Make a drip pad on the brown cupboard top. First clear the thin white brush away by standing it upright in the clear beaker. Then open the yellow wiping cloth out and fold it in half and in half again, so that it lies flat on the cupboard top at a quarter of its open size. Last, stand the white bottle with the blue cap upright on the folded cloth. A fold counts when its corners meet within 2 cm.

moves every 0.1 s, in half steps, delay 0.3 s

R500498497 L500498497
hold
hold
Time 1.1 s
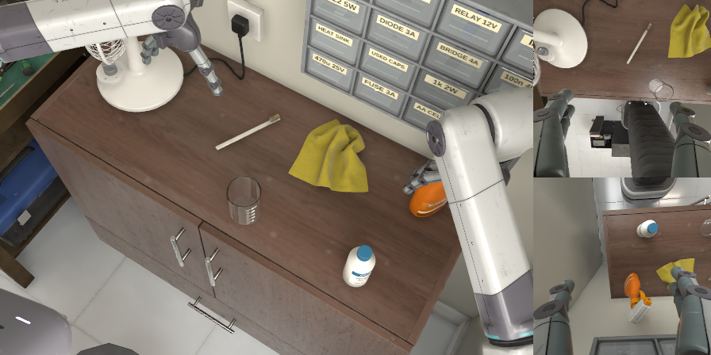C562 R576712354500600500415500553126t500425646i512574647m488574647e576685263 L462710419500600500585500448126t500575645i512426647m488426647e374664379

L498496499
R497496497
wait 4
R497498500 L500498497t500499500i500501500m500501500
R484502510504492498500t500506500i500494500m500494500e499492504 L506508502500504500500t500494500i500506500m500506500
R466506524508484499500t500512500i500489500m500489500e499482507 L516520509500510500500t500488500i500512500m500512500
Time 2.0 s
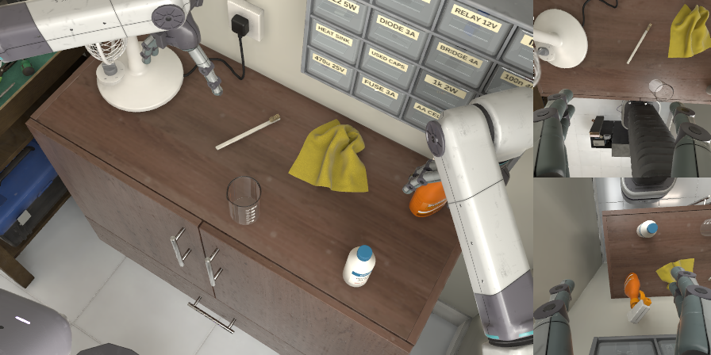C562 R576712354500600500415500553126t500425646i512574647m488574647e576685263 L462710419500600500585500448126t500575645i512426647m488426647e374663379

R447512539511474499500t500511500i500489500m500489500e497474513 L528534516500516500500t500489500i500511500m500511500
R433516550514466499500t500509499i500490499m500490499e490486523 L537540522500518500500t500491500i500511500m500511500
R423520558517462496500t500507500i500489500m500489500e484506531 L540548524500520500500t500493500i500511500m500511500
R419522559518460497500t500506500i500489500m500489500e480518535 L541550525501522498500t500494500i500511500m500511500
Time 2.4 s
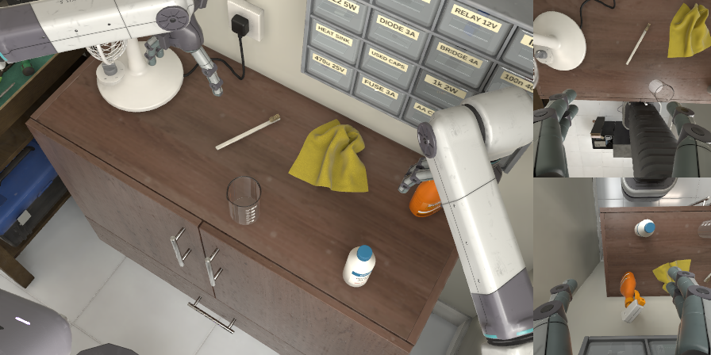C562 R571713358500600503411499546114t500434646i512565647m488565647e576682264 L465713421500600500582500443113t500566646i512435647m488435647e378665380

R416522560518460497500t500506500i500488500m500488500e477518538 L543552527501524498500t500494500i500511500m500511500
R418520561518460497500t500506500i500489500m500489500 L543550527503524500500t500494500i500511497m500511497
R416522562520458499500t500507500i500489500m500489500 L546552527503524500500t500493500i500511493m500511493
R421522561520460499500t500508500i500488500m500488500e466530542 L543550527501522498500t500492500i500512487m500512487
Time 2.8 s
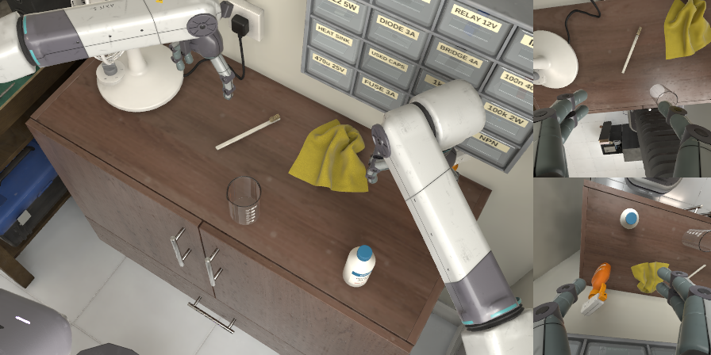C562 R556718370500599515402497520092t500443646i512552647m488552647e572684270 L474724426500600499573500432091t500557646i512448647m488448647e389669381

R424520556518464497500t500509500i500488500m500488500 L541548523501520498500t500491497i500512487m500512487
R433516550515468498500t500509500i500488500m500488500 L535540520501518498500t500491494i500511491m500511491
R450512536511476499500t500509500i500494500m500494500 L525530514501514498500t500491490i500510496m500510496
R463506524508482499500t500509500i500495500m500495500 L516518509502510501500t500490488i500509499m500509499
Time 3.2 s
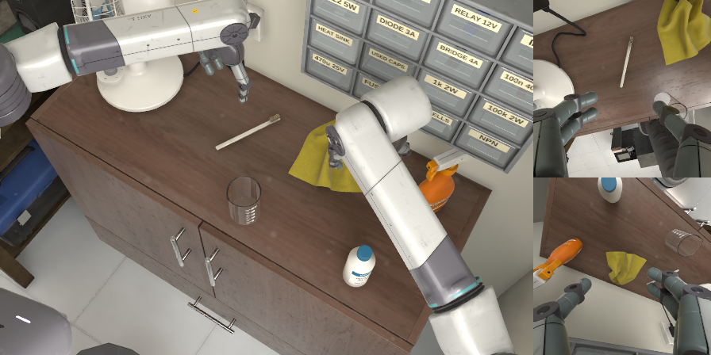C562 R538723384495596527401498490069t500451646i512538647m488538647e566689279 L483735433500600499561500420067t500548646i512465637m488465637e402674380

R481502510t500512500i500495500m500495500 L509506502502506501500t500489489i500506499m500506499
R494498500503498500500t500512500i500496500m500496500 Lt500491494i500505500m500505500
Rt500508498i500492498m500492498 L498496496501500498500t500493497i500504500m500504500
Rt500502500i500499500m500499500 Lt500495499
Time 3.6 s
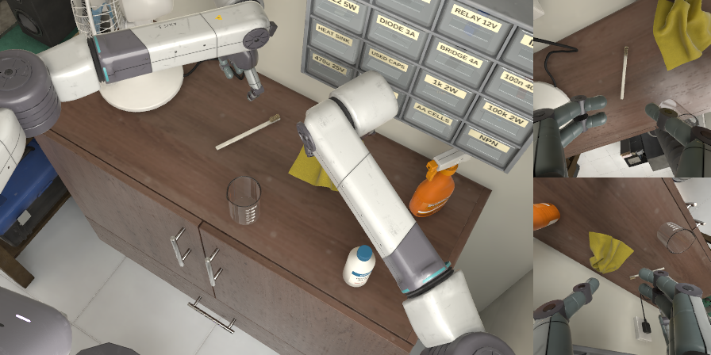C562 R529726392491594532404500474049t500463646i512529647m488529647e562690283 L488742436499600500553500415041t500535634i512476631m488476631e410677379

Rt500501500 Lt500495500
Lt500497500
Lt500495499i500503499m500503499
R500496497t500501500 L500494497t500498500i500500499m500500499
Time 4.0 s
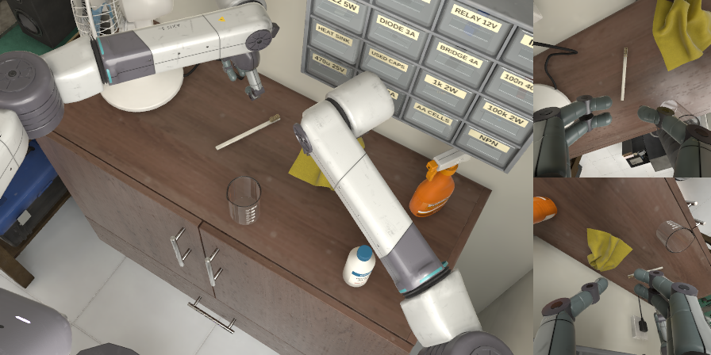C562 R529726392491594533403500474034t500472645i512523646m488523646e563691282 L488742436500600500552500415029t500527629i512481631m488481631e409677379

R500494494 L500494494t500498499i500501499m500501499
L500494494t500498501i500499501m500499501
Li500499501m500499501
hold
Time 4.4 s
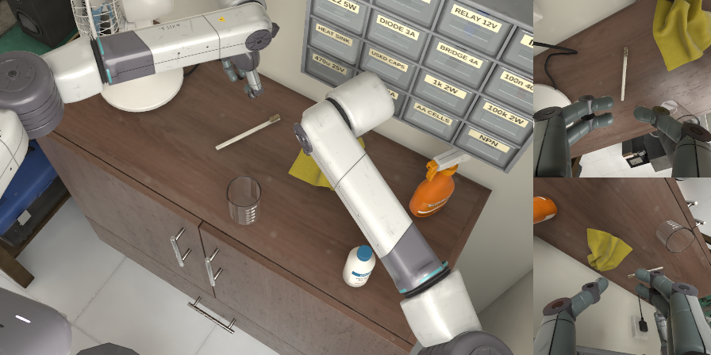C562 R529726392491594533403500474035t500473645i512525647m488525647e563691282 L488742436500600500552500415023t500522629i512482630m488482630e409677379

hold
R498502499 L498502499
R498514499e495530509 L500514497e510542501
R500532497e495560512 L500530497e506578505
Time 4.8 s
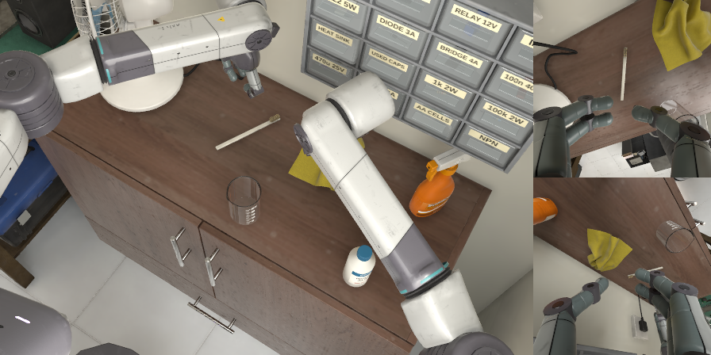C562 R529725392491594533403500474035t500473645i512525647m488525647e563691282 L488741436500600500552500415021t500520630i512481631m488481631e409677379

R501548498499500502500e497576513 L497550497499500502500e506600508
R502554501e498578511 L498556499499500502500e508600507
R498552499e501572511 L500554497e508594507
R497546497e502568513 L498546496e506584508
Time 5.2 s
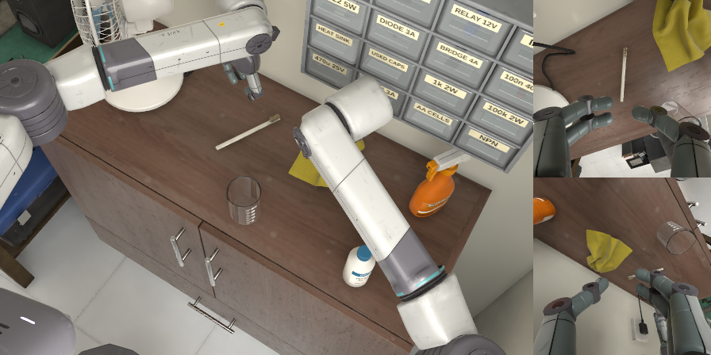C562 R529729391491594533403500474035t500473645i512525647m488525647e562696283 L488745435500600500552500415021t500520630i512481631m488481631e409684379

R498540496500500500500e502564513 L498540496e506578508
R498538496e504560514 L498538496e506574508
R500536497e504558514 L497538497e509574508
R501536498e504558514 L498536499e509572508
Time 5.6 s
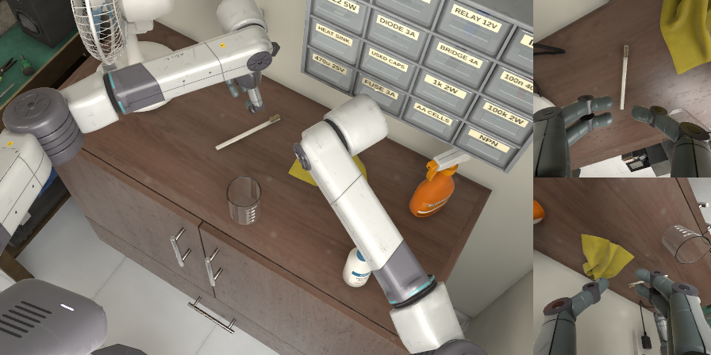C562 R529742392491594532403499474035t500473645i512525647m488525647e563715285 L489758436499600499552500415021t500520630i512481631m488481631e408708382

R500536497e505558515 L500534497e512574508
R500532497e505560515 L500532497e513580506
R498528496e507560517 L498528496e516584506
R497512497501500498500e504548517 Le521570503
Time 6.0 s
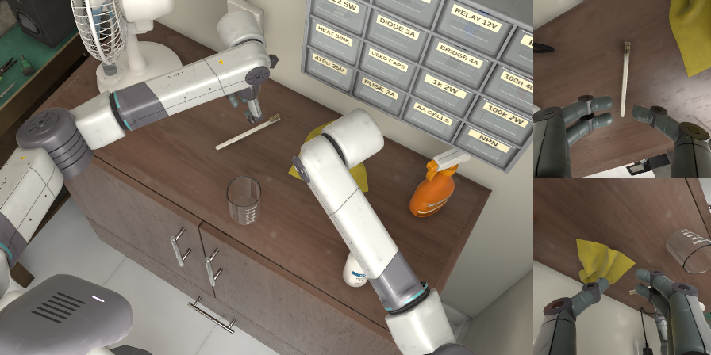C562 R529751392490594532403499474035t500473645i512525647m488525647e565728287 L488767436499600499552500415021t500520630i512481631m488481631e408724384

R498496496e501524511 L500494497501500498500e520542496
hold
hold
hold
